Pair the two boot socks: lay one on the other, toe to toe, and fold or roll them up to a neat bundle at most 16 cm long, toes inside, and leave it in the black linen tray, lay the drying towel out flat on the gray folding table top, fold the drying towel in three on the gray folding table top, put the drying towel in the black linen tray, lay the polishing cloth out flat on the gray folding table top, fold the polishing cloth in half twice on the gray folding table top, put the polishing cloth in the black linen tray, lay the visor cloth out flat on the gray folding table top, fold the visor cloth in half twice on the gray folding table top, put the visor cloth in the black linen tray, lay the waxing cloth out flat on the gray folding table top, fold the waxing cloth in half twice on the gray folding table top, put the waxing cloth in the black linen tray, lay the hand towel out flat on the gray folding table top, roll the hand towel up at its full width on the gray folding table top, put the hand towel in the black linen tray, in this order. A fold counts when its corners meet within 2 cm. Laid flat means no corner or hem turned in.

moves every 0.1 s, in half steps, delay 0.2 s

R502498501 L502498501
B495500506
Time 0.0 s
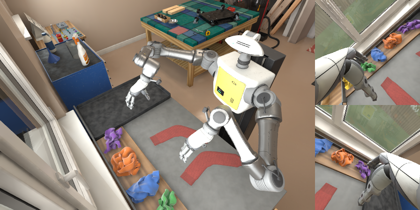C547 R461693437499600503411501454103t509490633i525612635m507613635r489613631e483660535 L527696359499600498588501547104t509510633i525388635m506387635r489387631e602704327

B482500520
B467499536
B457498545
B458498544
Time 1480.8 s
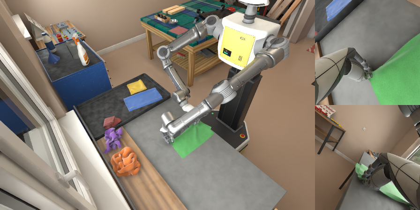C547 R552763453526588461553453429000t517538634i526550634m507552635r489552631e502683558 L504761418526589463553455428000t517457635i525444636m507445635r489448632e577671430

R493498495502500501500t502519493i495491496 L498496496495502507500t502478491
R489496495t501516495i495492497m499494497 L493496495496504509500t502478491
R485496494t501510497i497495498m500496498 L492496494496506509500t502478491
R483496496502500501500t501508498i498495498 L492496494495506511500t502478491
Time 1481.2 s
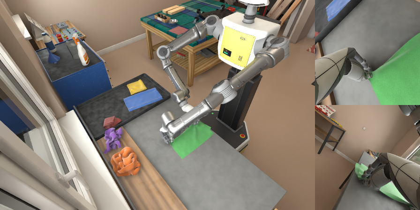C547 R551763452525589461553454429000t517538634i526551635m506551636r489552631e501682557 L503761417523589461554455429000t517457635i525444636m507445635r489448632e577670429

R485494497t501509497m500497498 L493496495495506511500t502478491
R491494496t501509497 L495496497497504508500t502478491
R497496498t501509497 L498498499498504503500t502478491
Rt501509497 L503496500499502502500t502478491
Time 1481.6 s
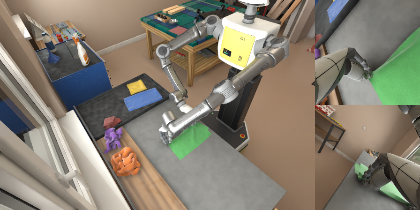C547 R547763451525589462553455429000t516537634i525551635m506551636r489552631e500678554 L500760415515589457554456428000t517457635i525444636m507445635r489448632e578668427

Rt501509497 Lt502478491
Rt501509497 Lt502478491
Rt501509497 Lt502478491
Rt501510498 Lt502478491
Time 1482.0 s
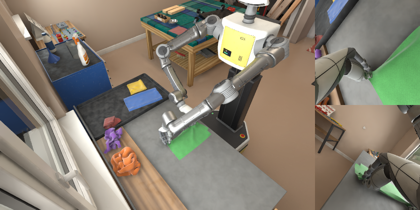C547 R547763451525589462553455429000t516537634i525551635m506551635r489552631e500677553 L499760415514589457553456428000t517457635i525444636m507445635r489448632e578668427

Rt501510498 Lt502478491
R503498500t501510498 L507496500t502478491
Rt501509497 Lt502478491
Rt501509497 L507496500t502478491
Rt501509497 Lt502478491
Rt501509497 Lt502478491
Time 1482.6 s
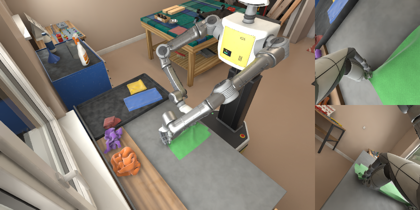C547 R547763451525589462553455429000t516538634i525551635m506552636r489552631e500677553 L500760415514589457553456428000t517457635i525444636m507445635r489448632e578667426

Rt501509497 Lt502478491
Rt501508498i499497499m500498499r500502500 L503498502t502481492i498512495m499505497r500499500
R499498504t500500499i501507501m501508500r500509501 L501496506t500494497i500501499m500495499r499491500
R496498509t498492500i501519501m500516500r500517501 L499496512t498511499i500486501m500487500r500480500
R492496514502500501500t498488500i500522500m500520500r500519500 L496494517499500502500t497518500i499480500m500482500r500477500
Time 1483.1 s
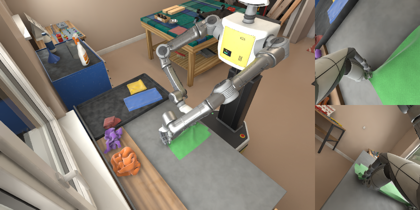C547 R547762451525589462553455429000t516537634i525551635m506552635r489553631e500677553 L499760415514589457554456428000t517457635i526444636m507445635r489448632e578667426

R490494518i500520499m500513499 L495492518t497520500i499480499m500485500r500485500
R492494519502500501500m500511500r500510499 L495490518500500503500t498511500i500489499m500490500r500492500
R493494517502500501500m500506500 L496492517i500493499m500496500
R494492515i500501500 L498492513502502504500
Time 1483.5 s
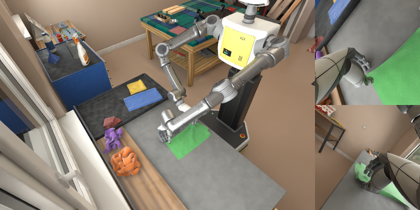C547 R545762454525589463553455428030t515526634i525574635m507571635r489572631e499675555 L497759418513589456554456428031t515474634i525426635m507426635r489425632e577667428

R495488511502500501500 L500488510502502504500i499500500
R497486508 L503486507505500503500i500502500
R497484508502500501500 L504484505505498503500
R497484508 L505482506507500505500
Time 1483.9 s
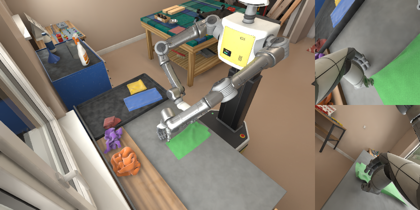C547 R543760456524590463554456428035t514525634i525576635m507576635r489577631e497673558 L496758420511590457554459427036t514475634i524422635m507424635r489423632e577666428

R497482508 L507478505507500505500
R500480507 L507480505506500502500
R498480506 L507478505506500502500
R497478505502500501500 L505474506507500505500
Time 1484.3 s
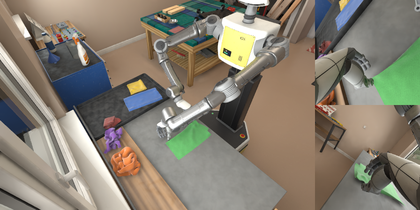C547 R542757458523590464554457427035t514525634i525576635m507576635r489577631e496670559 L496755421509592461556463425035t514475634i525424635m507424635r489423632e578662424

R498476503 L505472503507500505500e504480488
R499474502 L508472503505500503500
R499476502 L509474504506498502500
R500482500 L508476503
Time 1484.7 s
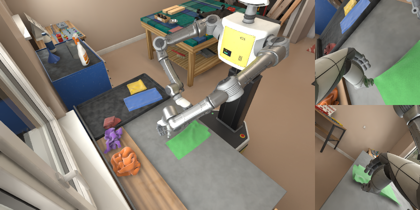C547 R540752459523591464554458427035t514525634i525576635m507576635r489577631e495666561 L496750422506594465556468424035t514475634i525424635m507424635r489423632e580657420

R501488498 L506484502503500502500
hold
hold
R503498502
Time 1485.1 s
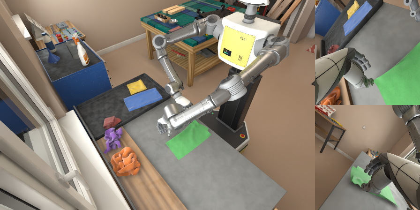C547 R540749459523591465554458427035t514525634i525576635m507576635r489577631e494663561 L497746423505595468557471423035t514475634i525424635m507424635r489423632e581653417

hold
hold
hold
hold
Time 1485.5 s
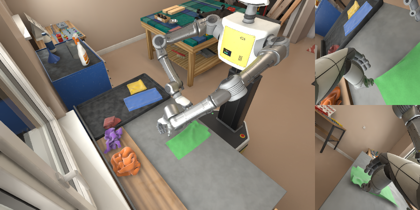C547 R540749459523591465554458427035t514525634i525576635m507576635r489577631e494663561 L497746423505595468557471423035t514475634i525424635m507424635r489423632e582653416

hold
R504500498502500501500t500503500i500497500m500497500r500497500 L516494494502498501500t500498500i500501500m500503500r500504500
R505500496503500502500t501506500i500493500m500494500r500494500 L531488487502496504500t501495500i500505500m500506500r500508500
R507500493507500505500t502509500i500490500m500491500r500491500 L547480479504494508500t501491500i500508500m500509500r500510500
R510500490507500505500t502511500i500489500m500489500r500490500 L559478475506492509500t502490500i500510500m500510500r500508500
R510500490508500506500t500502500i499498500m500499500r500494500 L566478476508492510500t501490500i500510500m500505500r500506499
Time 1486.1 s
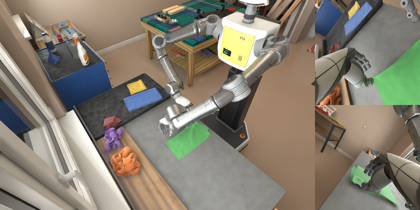C547 R540750459522591466554460426026t515529634i525572635m507572635r489573631e494662560 L501745421504595469559473424029t515472634i525426635m507428635r489428632e584650413

R507500490507500507500t501514496i499492497m500496498r500494500 L567480478508492510500t500498500i500504500m500505500r500505500
R507502490505500506500t500499500i500497500m500498500r500499500 L564482482508492510500t500498500i500504500m500503500
R510502490507500505500t500501501r500498500 L561486486509492509500t500501500i500499500m499500500r500502500
R511502491508500506500t499498502m500497501 L563488490509492509500t501491498i499505499m500501499
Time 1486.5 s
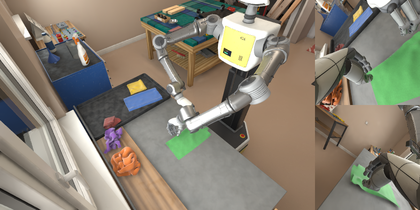C547 R541750456518594471556466424007t517540633i524562634m507566634r489564631e494661557 L514741416498596473566481427011t516463634i525436635m507436635r489436632e597642400

R510502492508500506500t500507498i499496498m500498499 L562490495506492509500t500500501i500501500m500501500
R510502490507500505500t502521492i498488495m500494497 L559492503506492509500t500499501
R510502490507500505500t500502500i500499500m500499500 L556496507506492509500t500492497i500504498m500503499
R509504491507500505500t500506499i500497500m500498500 L557500513503490510500t500499500i500500501m500501500
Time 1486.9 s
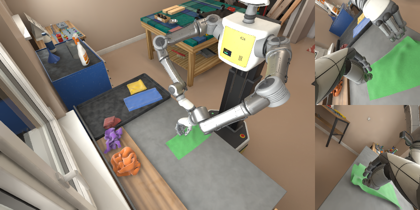C547 R543751454515596476557472423002t517542633i524559634m507562635r489563631e495660553 L526738415492597477571490430006t517460634i524439635m506438635r489438631e611638391

R510504490504500505500t501513495i499492497m500497499 L558502519499488512500i500499501
R507504490504500505500t499494502i500503501m500502501 L560506525496488512500m500499501
R509502491505502503500 L561508528496488512500
R510502490505502503500m500503502 L564510530496488512500
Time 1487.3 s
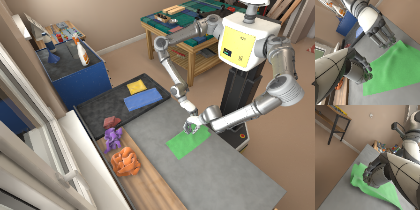C547 R544752452512597480558477422000t518548632i525558634m507558633r489563631e496659548 L538739418485596477577497436004t517459634i525439636m507439635r489438631e620633387

R511504488503500502500 L566512532496488512500
R509504487502500504500 L566514532496488512500e494500501
R511504488504500505500 L563516529498486510500e519528487
R510504490505500503500 L561520528496486512500e534552480
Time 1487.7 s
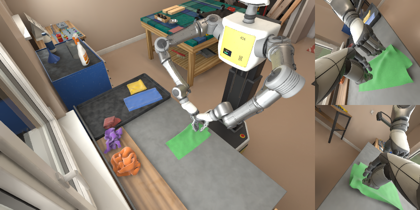C547 R546753449509598483558481421005t517540635i524561635m507562635r489563631e497659544 L551741424479594473582503443005t517460634i525438636m506438635r489438631e617624389

R510506490505500503500 L558524529496488512500e543568477
R508506489505500503500 L551522528496488512500e545572478
R510508490505500503500 L545524527496488512500e543578484
R510510490505500503500 L538526526496490512500e540578489
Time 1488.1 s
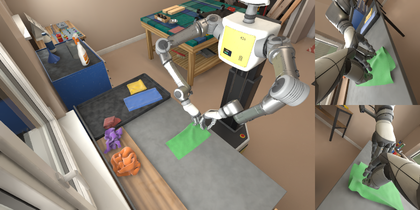C547 R548755447507599487559485420005t517540635i524561635m507562635r489563631e498659539 L563746430474591469587509452006t517460634i525438636m506438635r489438631e623632386

R507512490504500505500 L530528526496492512500e536578494
R507520493504500505500 L521538529497492508500e530588502
R509528494505500503500 L513548531497494505500e527594507
R505526496505500503500 L506544526497496505500e526584508
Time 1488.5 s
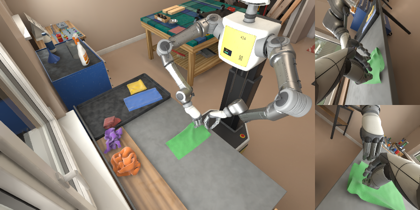C547 R549758444504599490559490420005t517540635i524561635m507562635r489563631e501659534 L571752435469588465590514458006t517460634i525438636m506438635r489438631e632648383

R504518498 L502534521498498503500e525564510
R502508501 L501518513
hold
hold
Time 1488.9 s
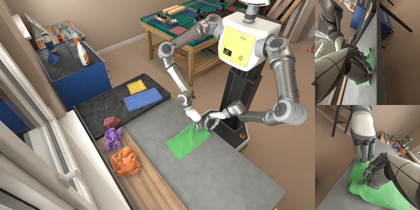C547 R550763443502600493559493420005t517540635i524561635m507562635r489563631e503661530 L571760439469587462590515460006t517460634i525438636m506438635r489438631e638665385

hold
hold
hold
L499498502
L496498502
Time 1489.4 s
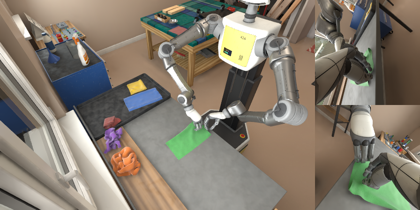C547 R550763443502600493559493420005t517540635i524561635m507562635r489563631e503662530 L572761439468587462590516460006t517460634i525438636m506438635r489438631e638667385

hold
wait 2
L500500503
L500504503
L499506502
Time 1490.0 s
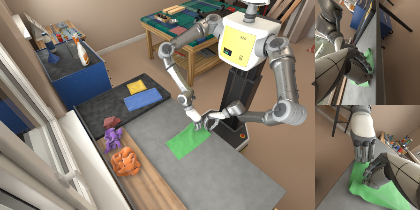C547 R550763443502600493559493420005t517540635i524561635m507562635r489563631e503662530 L571761439468587462590516460006t517460634i525438636m506438635r489438631e638667385

L500504500
R500498503 L502504501
R500498503 L502502501
Lt500501500
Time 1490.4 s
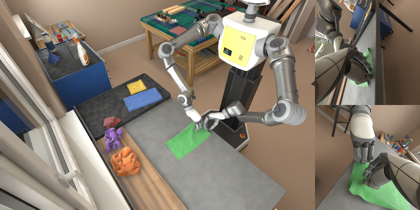C547 R550763443502600493559493420005t517540635i524561635m507562635r489563631e503662530 L571762439468587462590516460005t517460634i525439635m506438635r489438631e638667386

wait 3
R500500503 Li501499500
R500504503
R500506503
hold
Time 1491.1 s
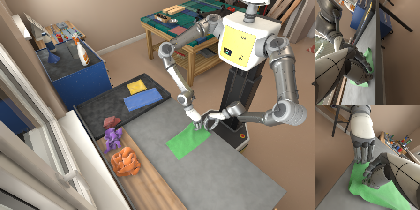C547 R550763443502600493559493420005t517540635i524561635m507562635r489563631e503662530 L571762439468587462590516460006t517460634i525439635m506438635r489438631e638667386

R500500503 Lt500501501
Li500499501
R500500503
hold
R502500501
Lt500502500
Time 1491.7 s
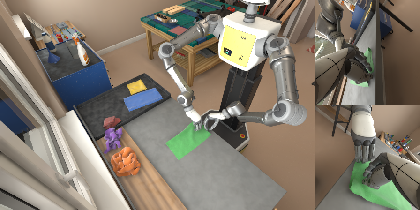C547 R550764444502600493559493420005t517540635i524561635m507562635r489563631e504663530 L571761439468587462590516460005t517460635i525439636m506438635r489438631e638667386

L502502501
hold
hold
R501500506 Li500498500
R498500510
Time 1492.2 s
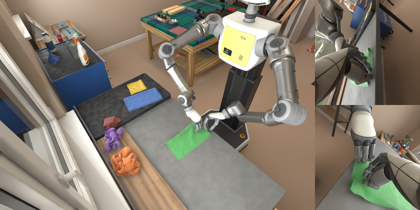C547 R550764443502600493559493420005t517539635i524561635m507562635r489563631e504663529 L571761439468587462590516460006t517461635i525439636m506438635r489438631e638667386

R496500512
R494500513t500499500 Lt500501500
R495500514t500498500
R495500514
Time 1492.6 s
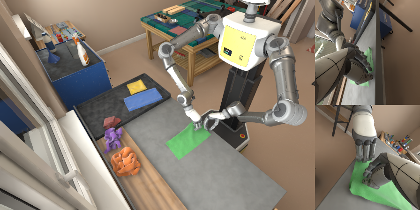C547 R549764445502600493559493420004t517541634i524561635m507562635r489563631e503663531 L571762439468587462590516460006t517461634i525438635m506438635r489438631e638667386

R496498512
R496500512t500497500
R496500512
R495500511 Li501500500
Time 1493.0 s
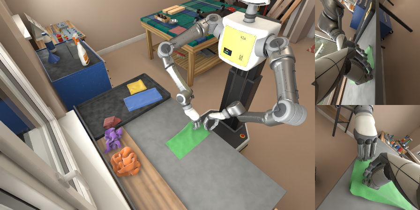C547 R548764447502600493559493420005t517540634i524561635m507562635r489563631e502663533 L571762439468587462590516460007t517461634i525438635m506438635r489438631e638667386

R494500513t500498501 Li501500501
R495500514
R495500514
R495500514 Lt500499500
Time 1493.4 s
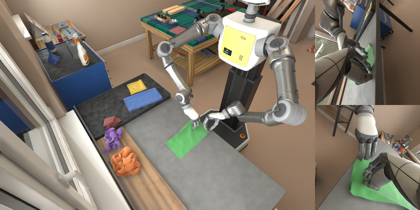C547 R547764449502600493559493420006t517539634i524561635m507562635r489563631e501662535 L571761439468587462590516460007t517461634i525438636m506438635r489438631e638667386

R498500510 Li500499500
hold
Rt500498501
R500500503 L502500501
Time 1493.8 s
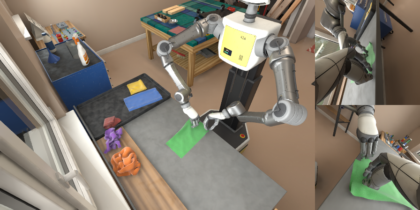C547 R546764451502600493559493420006t517539634i524561635m507562635r489563631e500662537 L571761439468587462590516460006t517461634i525439636m506438635r489438631e638667385

hold
R500496503 L502498501
R500488503 L503490502e510500497
R500484503 L507478500501498498500e527500492
R502482501502504501500t500501500 L513470499506496499500
R503484500503506502500 L520466497510494500500
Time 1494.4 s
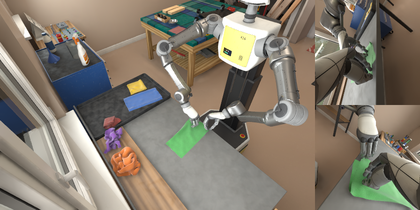C547 R545763451502600493559493420007t516538635i524561635m507562635r489563631e500661537 L571760439468587462590516460006t517461634i525438636m506438635r489438631e639667385

R504490501503506502500 L522468493511492498500
R506494499502506501500 L522472489514490498500i500501500
R506494499502506501500 L523474484514490498500
R507494497503506502500 L528476478514492498500
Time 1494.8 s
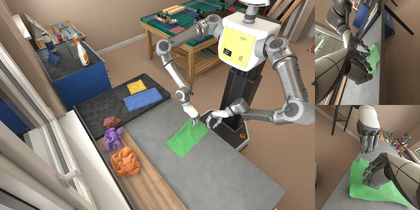C547 R546761451500600495556496417006t517539635i524561635m507562635r489563631e499661538 L575754438471590467593517466006t517461634i525438636m506438635r489438631e647664383

R510496497503506502500 L532478476512492496500
R510498497502506501500 L532482476511492498500
R507498497502506501500 L524488480508494499500e534472497
L515492489506496499500
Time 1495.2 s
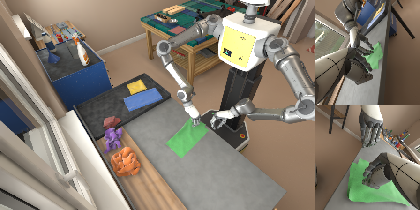C547 R547760450499600497552498415006t517539635i524561635m507562635r489563631e500663538 L581749433475593475595518474006t517461634i525439636m506438635r489438631e657657381

L508496496
R502500504
hold
hold
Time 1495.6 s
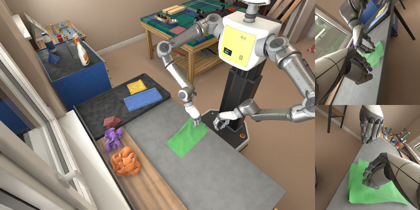C547 R548760449499600498551499414006t517539635i524561635m507562635r489563631e500664538 L584748430476594477596519477006t517461634i525439636m506438635r489438631e663653381

R502498501t500498500i500503500m500503500r500502500
R503500500500502500500t499494500i500507500m500506500r500506500
R506500499t499491499i500510500m500509500r500509500
R506500499500502500500t498489499i500511500m500511500r500511500
R507500497500504500500t498489500i500511500m500511500r500511500
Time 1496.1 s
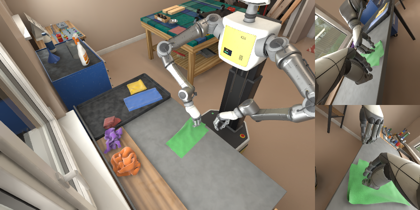C547 R548760449498600498550499414011t516537635i524564635m507564635r489565631e500665538 L584748430476594477596519477006t517461634i525439636m506438635r489438631e663653381

R507500497t498489500i500511500m500511500r500511500
R506500499502502501500t498489500i500511500m500511500r500511500
R504500501m500508500
hold
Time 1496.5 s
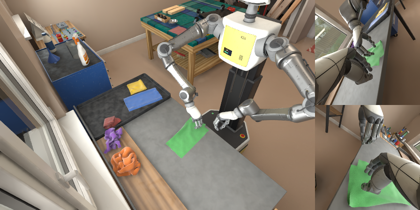C547 R549760448499600498548499412037t514524634i525578635m507578635r489579631e501667538 L584748430476594477596519477006t517461634i525439636m506438635r489438631e663653381

hold
hold
hold
hold
R499506504
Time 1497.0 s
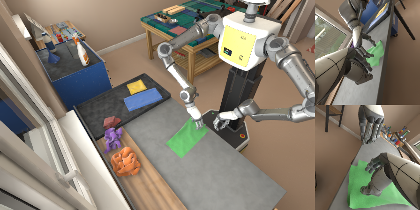C547 R550760448498600499548500412053t513516634i525585635m507586635r489586631e501667537 L584748430476594477596519477006t517461634i525439636m506438635r489438631e663653381

R501512506497500500500
R500516507
R500514507
R499508504
hold
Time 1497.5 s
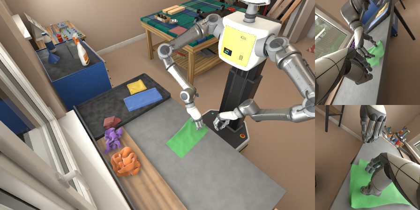C547 R550763448498600498548499412053t513516634i525585635m507586635r489586631e502669539 L584748430476594477596519477006t517461634i525439636m506438635r489438631e663653381

hold
hold
hold
R500502503
R500504503
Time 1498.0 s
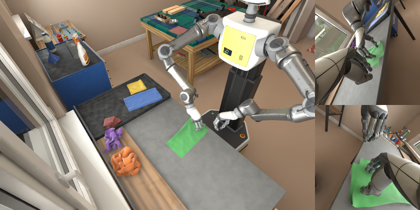C547 R550764449498600498548499412053t513516634i525585635m507586635r489586631e502670539 L584748430476594477596519477006t517461634i525439636m506438635r489438631e663653381

R500504503
R500504503
hold
hold
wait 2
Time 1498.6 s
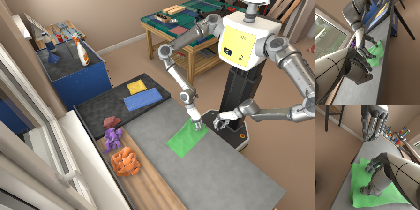C547 R550764449498600498548500412053t513516634i525585635m507585635r489586631e502671538 L584748430476594477596519477006t517461634i525439636m506438635r489438631e663653381

hold
Ri501501500
R500502503500500500500
R500504503503500500500m499501500
hold
R500502503500500500500
Ri500501500
hold
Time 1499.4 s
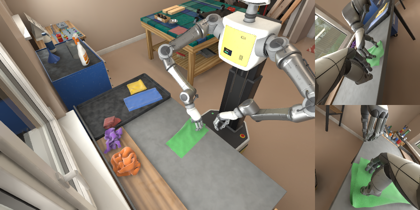C547 R550764448498600499548500412053t513516634i525585635m506585635r489586631e502670537 L584748430476594477596519477006t517461634i525439636m506438635r489438631e663653381

hold
Rt500502500i500499500m500499500r500498500
R500504507t500501500m501500500r500496500
R498504510t501515498i499492499m500496499r500495500
Rt502529494i499484498m500492499r500496500
Rt504538489i498479496m500488498r500497500
